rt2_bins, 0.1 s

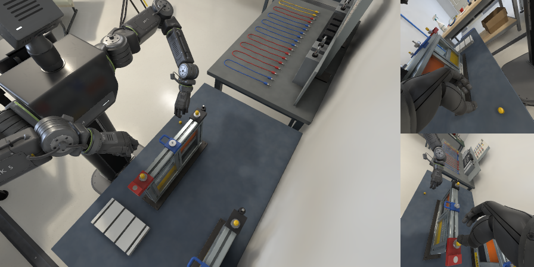R 352 -62 392, 0 0 -100, 51 86 1, 26, tips 12 20 105, 20 58 106, 6 59 105, -9 34 55, -18 33 50. L 282 291 136, 0 -1 -100, -28 96 -1, 25, tips 13 -20 104, 20 -58 105, 5 -58 105, -8 -34 56, -18 -32 50. Base. Camera 684 -175 965, -27 44 -86, 83 55 2

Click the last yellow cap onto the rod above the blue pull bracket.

0 128 128 128 128 128 128 173 128 128 128 128 128 128 128 128 128 128 128 128 128 128 128 124 132 112 128 128 127 175 128 128 128 128 128 128 128 128 128 128 128 128 128 128 128 128 128 128
